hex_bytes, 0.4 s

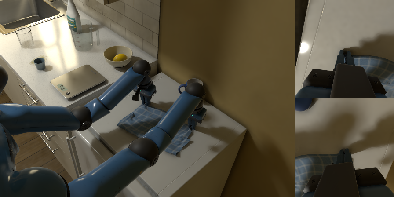R 214 906 812, 10 98 14, 83 0 -56, 5. L 10 906 955, 10 99 14, 83 0 -56, 10. Camera 922, 1 68 73, 100 -2 0

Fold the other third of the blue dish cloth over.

7FA7DB8067FF808803FFF7FF83A80080280B800F58
